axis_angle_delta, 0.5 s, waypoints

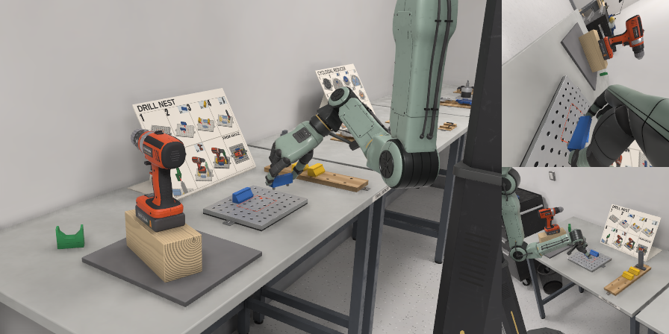R 455 -94 81, 50 -12 -86, 22 97 -1, 45, tips 20 12 149, 19 98 150, 8 54 76, -14 52 68. Base. Camera -328 995 527, 61 -74 -30, -77 -64 2

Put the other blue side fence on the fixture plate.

position: -0.4 3.8 -2.4; rotation: 0.03 0.03 1.00 17.9; gripper: 3.0; thumb: 0.1 1.3 -0.1; index: 0.1 -1.4 -0.1; middle: 0.0 0.0 0.0; ring: 0.0 0.0 0.0
base: 0.0 0.0 0.0
